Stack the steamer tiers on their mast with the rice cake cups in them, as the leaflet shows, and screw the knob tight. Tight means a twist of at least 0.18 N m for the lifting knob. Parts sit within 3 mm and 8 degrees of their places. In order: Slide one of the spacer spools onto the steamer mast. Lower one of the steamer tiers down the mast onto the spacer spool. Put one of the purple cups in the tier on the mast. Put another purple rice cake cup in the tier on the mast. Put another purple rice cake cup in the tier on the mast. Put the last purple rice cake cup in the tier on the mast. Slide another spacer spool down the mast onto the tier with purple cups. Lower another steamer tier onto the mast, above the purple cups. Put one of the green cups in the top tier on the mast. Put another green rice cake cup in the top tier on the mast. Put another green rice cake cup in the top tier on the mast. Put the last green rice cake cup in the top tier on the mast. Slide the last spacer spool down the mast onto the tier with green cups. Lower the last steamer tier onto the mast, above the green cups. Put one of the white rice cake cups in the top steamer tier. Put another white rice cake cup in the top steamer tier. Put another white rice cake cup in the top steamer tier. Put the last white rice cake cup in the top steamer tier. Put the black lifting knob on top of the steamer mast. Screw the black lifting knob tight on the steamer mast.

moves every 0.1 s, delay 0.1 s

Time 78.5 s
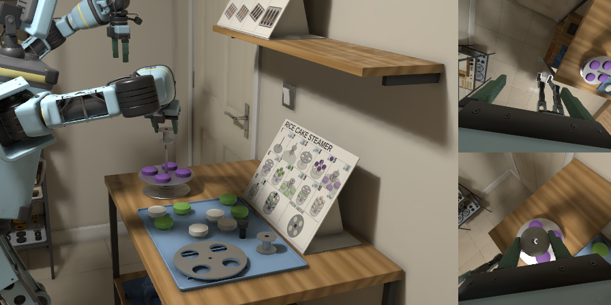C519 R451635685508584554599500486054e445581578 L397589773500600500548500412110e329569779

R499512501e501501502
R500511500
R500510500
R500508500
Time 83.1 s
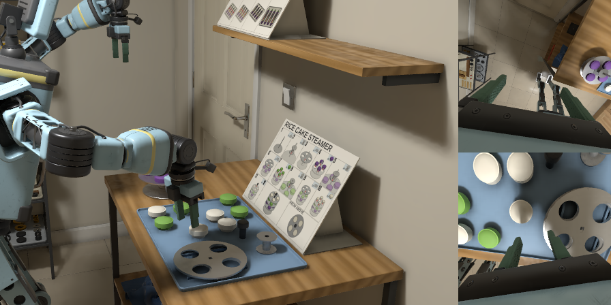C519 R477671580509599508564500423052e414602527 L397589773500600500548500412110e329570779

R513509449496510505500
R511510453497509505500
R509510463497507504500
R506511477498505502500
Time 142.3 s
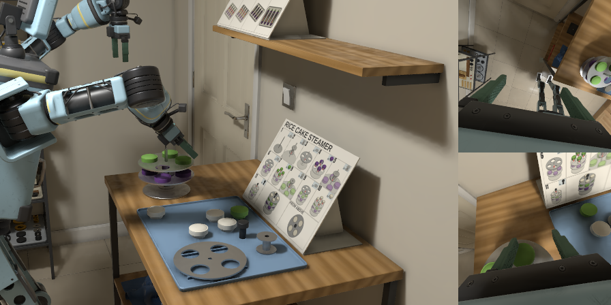C519 R477651671562575523534500406069e446579588 L397590773500600500548500412110e329570779

R533514466498485505500e496516451
R532518466498485505500e495522455
R532520466498485505500e494523463
R532519466497485504500e493519470
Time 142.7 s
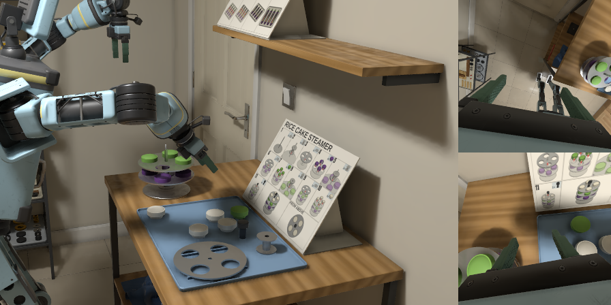C519 R492659657550580533554500416069e444587569 L397589773500600500548500412110e329570779

R531519466497485504500
R530519466497486504500
R530518467496486504500
R527517470496487503500
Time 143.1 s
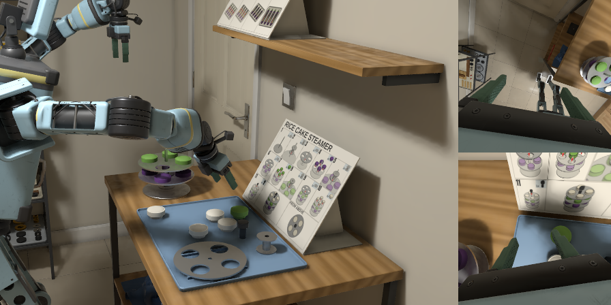C519 R503666643540584538568500427069e442592562 L397589773500600500548500412110e329570779

R524516475498489502500
R517516481498493501500
R509514489499496501500
R504508497
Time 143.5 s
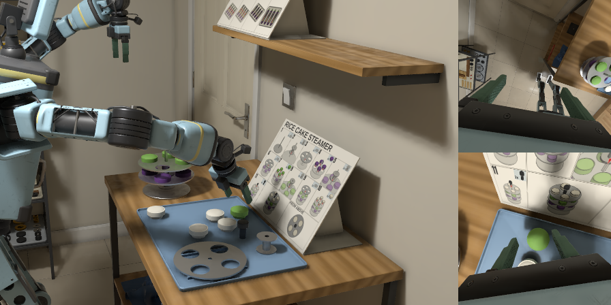C519 R513673633531586540578500437069e443598562 L397589773500600500548500412110e329570779

R501503499
hold
hold
hold
R500508501499500499500
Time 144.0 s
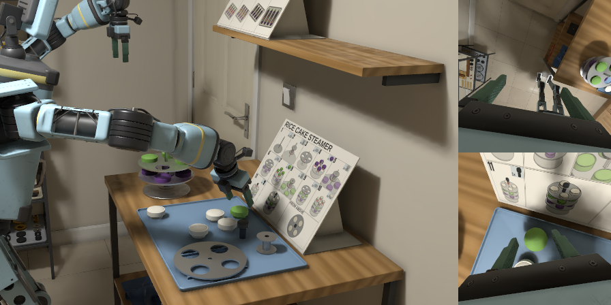C519 R513674633531586540578500438069e443599562 L397589773500600500548500412110e329570779

R500516502
R499518502
R500514501
R500509499
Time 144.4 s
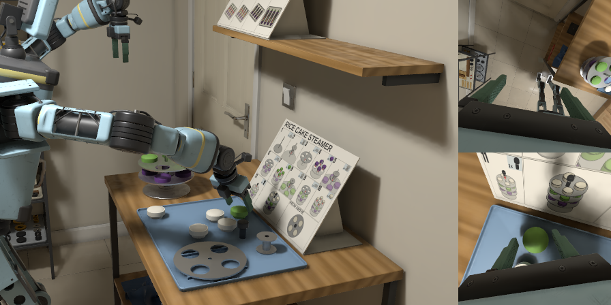C519 R513680634532586539578499438069e444602564 L397590773500600500548500412110e329570779

hold
R500500500
R500500500500500500481
hold
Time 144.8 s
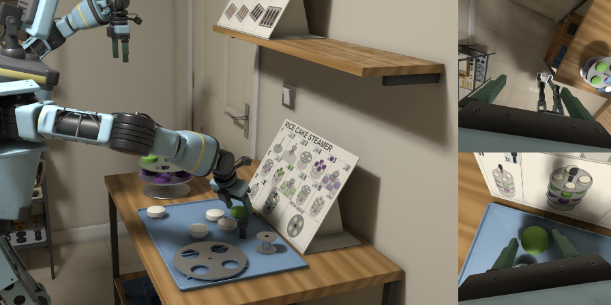C519 R513681634532586539578499438069e444602564 L397589773500600500548500412110e329570779

hold
hold
R500499500
R500494500
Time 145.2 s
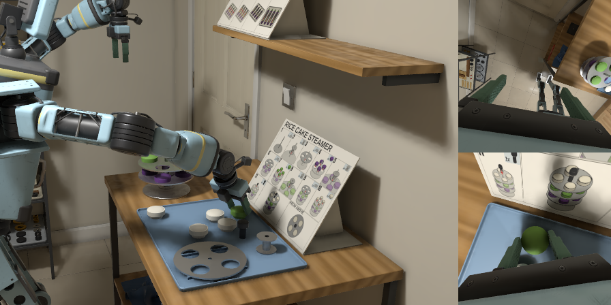C519 R513681634532586539578499438053e444602564 L397589773500600500548500412110e329570779

R500487500
R500480500e498489496
R499477501e498488496
R499481501e498490497
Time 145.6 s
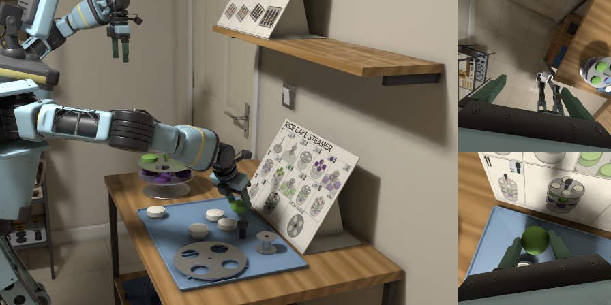C519 R513674634532586539578499438053e443598562 L397589773500600500548500412110e329570779

R500487500
R501493500
hold
R500499500
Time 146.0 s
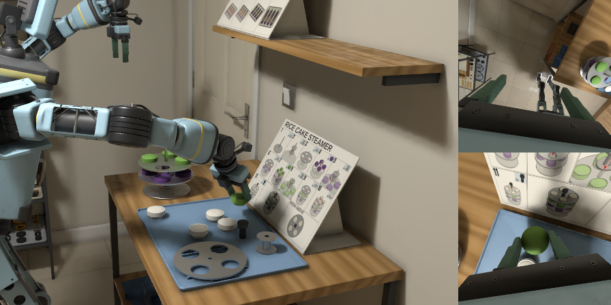C519 R513671634532586539578499438053e443597562 L397590773500600500548500412110e329570779

hold
R499498500
R494493503500499500500
R488486507500498500500
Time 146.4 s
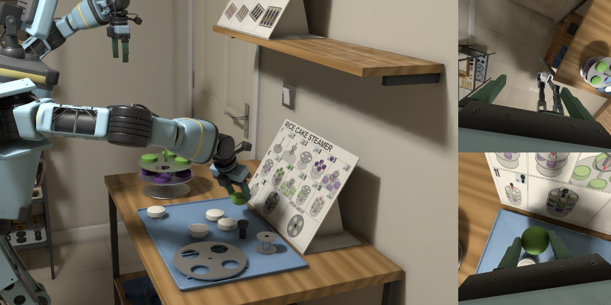C519 R512669634532586539578499438053e442596561 L397589773500600500548500412110e329569779

R476483514500496500500
R464483521500495501500
R457483525500494501500
R455481526500493500500
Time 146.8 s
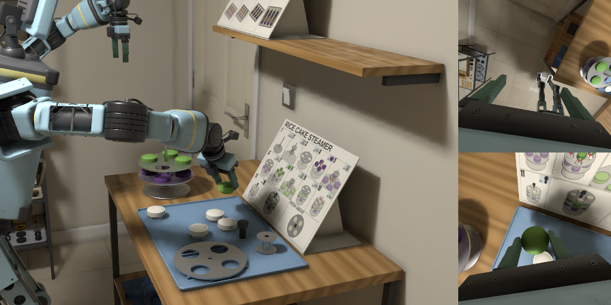C519 R498662642529586541583499444053e441592558 L397589773500600500548500412110e329569779

R454480526500492500500e497486498
R453480527500492501500e499484503
R453481527500492501500
R453482527500492501500
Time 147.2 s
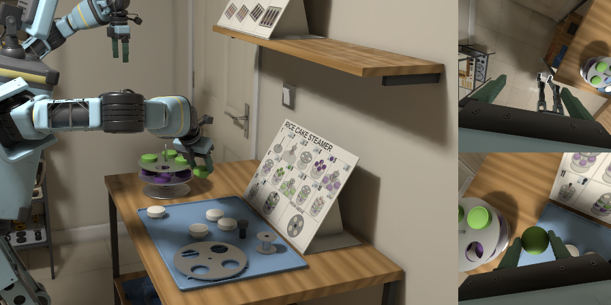C519 R480654652524587544588499452053e440587558 L397590773500600500548500412110e329570779

R452486527500492500500
R452493527500492500500
R455497526500492500500e506492519
R461501523500494501500e506492520
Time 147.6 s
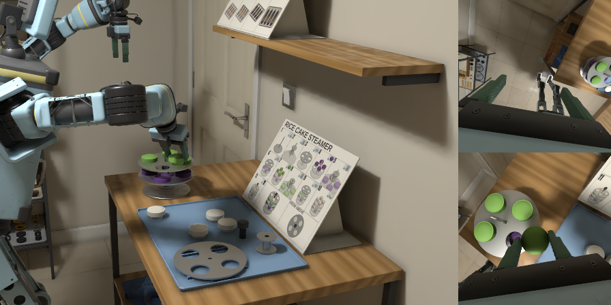C519 R460649664519587546593499463053e441583563 L397589773500600500548500412110e329570779

R472505516500496501500e505496516
R484508509501497500500e503499510
R493507504e502502505
hold
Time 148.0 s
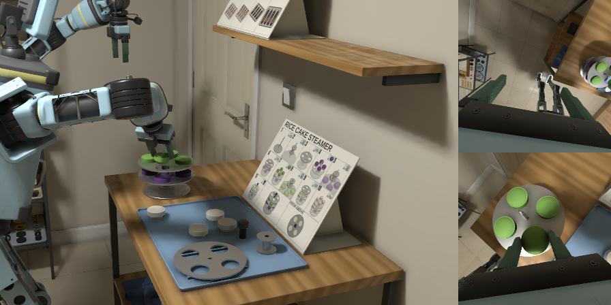C519 R449652670516586548595500468053e443581569 L397589773500600500548500412110e329570779

hold
hold
R500500500
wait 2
R501507500
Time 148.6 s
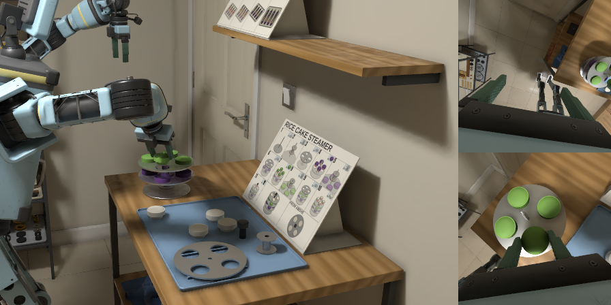C519 R449652670516586548595500468053e443581570 L397589773500600500548500412110e329570779

R501514500
R501516500
R501513500
R500508500
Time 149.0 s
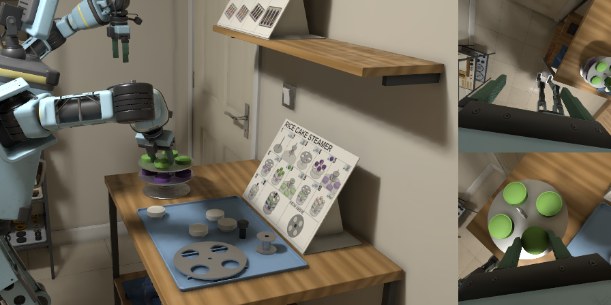C519 R449657670516586548595500469053e444584571 L397590773500600500548500412110e329570779

hold
hold
R500501500499500501516
hold
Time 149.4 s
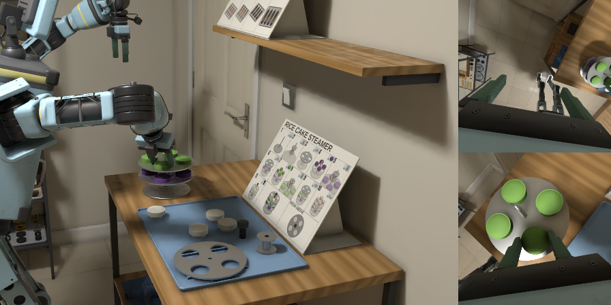C519 R449658670516587548595500468054e445585571 L397589773500600500548500412110e329570779

R500500500500500500500
hold
R500496500
R500487500
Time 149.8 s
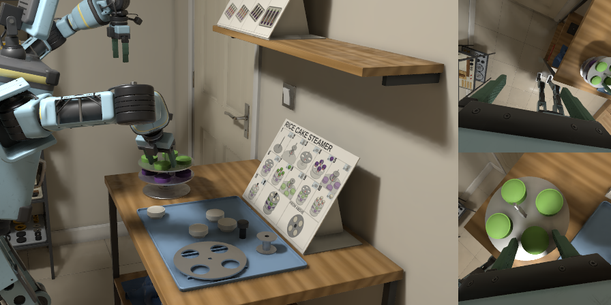C519 R449658670516587548595500468069e445585571 L397589773500600500548500412110e329570779

R505481494500501500500
R517482482500503500505e491493479
R528490469500505500500e488500470
R534498462501506500497e486508464
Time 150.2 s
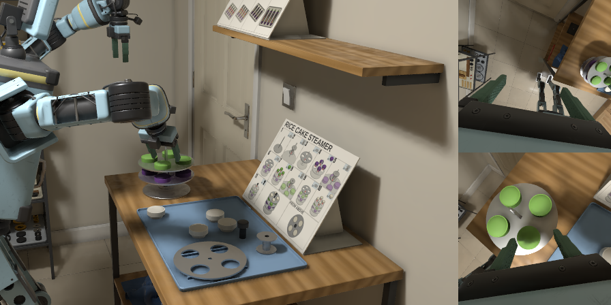C519 R456651663518586547593500464074e441583563 L397589773500600500548500412110e329570779

R537505459501506500500e485512465
R538507458501507500500e485513469
R538507458500507500500e485511472
R537508458500508500500
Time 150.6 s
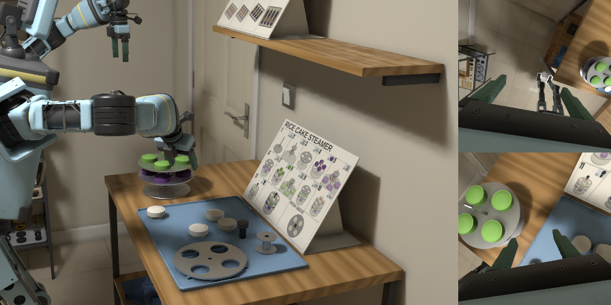C519 R472654645522586546590501455071e435588549 L397590773500600500548500412110e329570779

R538505459500508499500
R538508458500507500500
R538508459501507500500
R538508459501508499500
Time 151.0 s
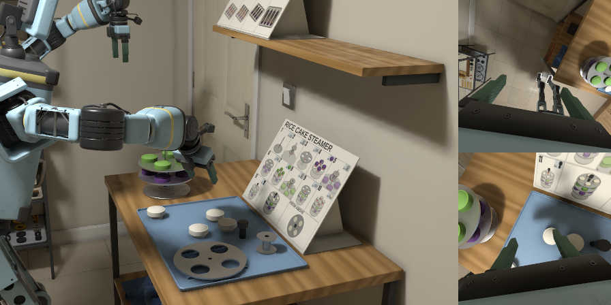C519 R489656627528585544584501446071e430593541 L397589773500600500548500412110e329570779

R538509458500508499500
R538508458500507499500
R538509458500507499500
R538510458500508499500
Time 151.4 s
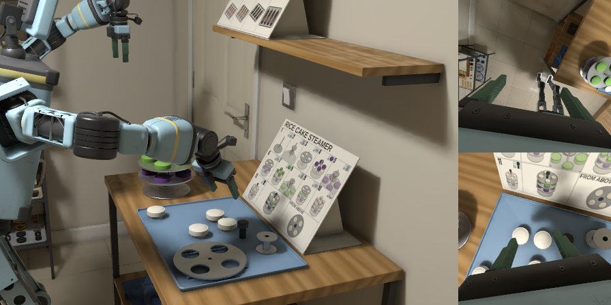C519 R503660611533585542578500438071e428596539 L397589773500600500548500412110e329570779

R538509459500508499500
R538509459500507499500
R537510460501507499500
R533511463501506500500
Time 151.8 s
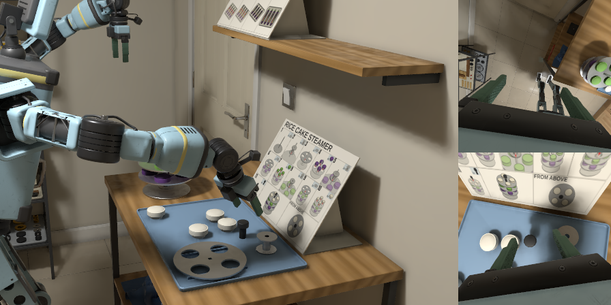C519 R520664593538584538571500430071e430598541 L397589773500600500548500412110e329570779

R527511470500505500500
R518512481500503499500
R510511489499502499500
R505505495
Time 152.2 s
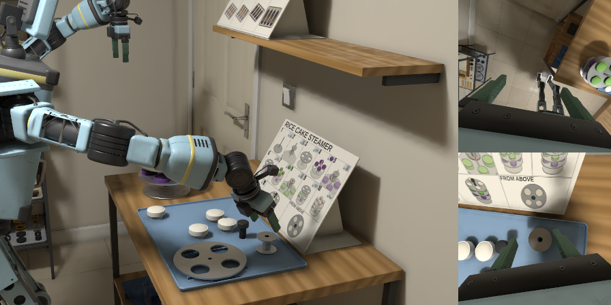C519 R530669581540584536567500426071e434602547 L397589773500600500548500412110e329570779

hold
R500500500
hold
hold
R501510500
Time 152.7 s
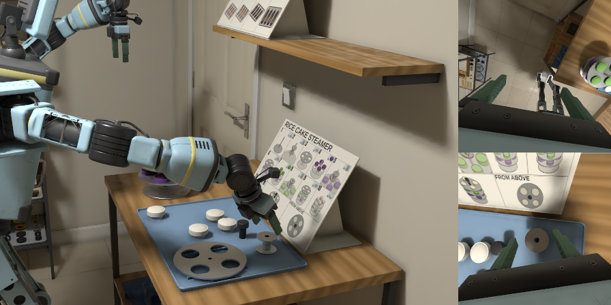C519 R531670581540584535566500425071e435603548 L397589773500600500548500412110e329570779

R501519501501500500500
R501522501
R501518500e504505506
R500510500
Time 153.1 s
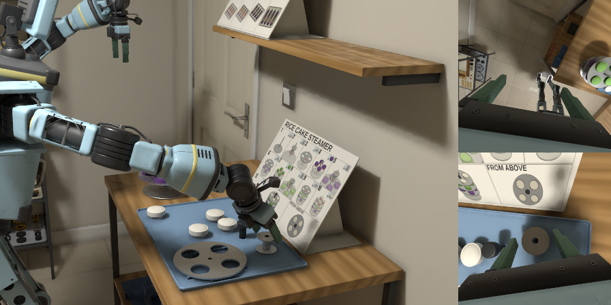C519 R531678581540584536566500425071e437606550 L397589773500600500548500412110e329570779

R500503500
hold
R500500500500500500479
hold
